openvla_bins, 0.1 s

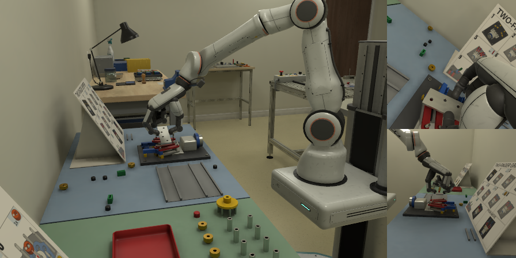R -110 24 1241, 0 96 28, -97 7 -22, 18, tips 24 39 154, 24 92 156, 9 64 89, -14 61 80, -31 60 72. Base. Camera 1264, -2 -96 -28

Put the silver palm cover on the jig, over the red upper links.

135 126 134 129 129 129 4 128 128 128 128 128 128 128 128 128 128 128 128 128 128 128 128 128 128
